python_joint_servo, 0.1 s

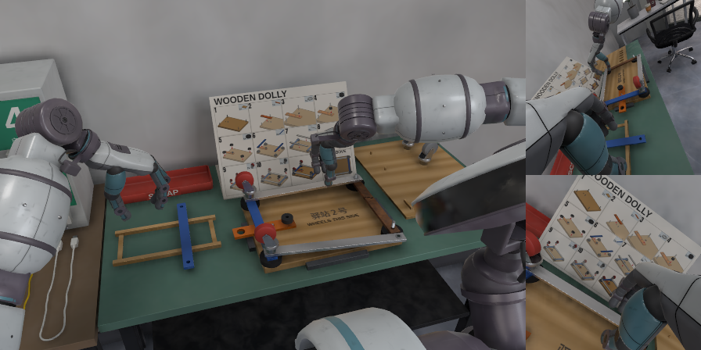R joints 143 35 -105 107 65 -71 78, 796 -40 112, -1 -1 -100, 100 0 -1, 42, tips 21 27 153, 30 89 155, 6 89 155. L joints 93 70 -29 99 110 -94 -40, 658 431 212, 0 0 -100, -34 94 0, 50, tips 21 -23 153, 30 -93 155, 6 -93 154. Torso joints 280. Base. Camera -89 341 771, 80 -19 -57, -25 -97 -3
right.servo_j([2.493, 0.611, -1.831, 1.872, 1.137, -1.240, 1.369])
right.gripper.move(0.042)
right.move_thumb(0.021, 0.027, 0.153)
right.move_index(0.030, 0.089, 0.155)
right.move_middle(0.006, 0.089, 0.155)
left.servo_j([1.627, 1.215, -0.509, 1.729, 1.912, -1.635, -0.705])
left.gripper.move(0.050)
left.move_thumb(0.021, -0.023, 0.153)
left.move_index(0.030, -0.093, 0.155)
left.move_middle(0.006, -0.093, 0.154)
torso.move(0.280)
base.move(0.000, 0.000, 0.000)

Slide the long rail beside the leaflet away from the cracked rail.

right.servo_j([2.460, 0.589, -1.828, 1.804, 1.118, -1.211, 1.340])
right.move_thumb(0.021, 0.026, 0.153)
right.move_middle(0.006, 0.089, 0.154)
left.move_thumb(0.022, -0.023, 0.153)
left.move_index(0.030, -0.094, 0.155)
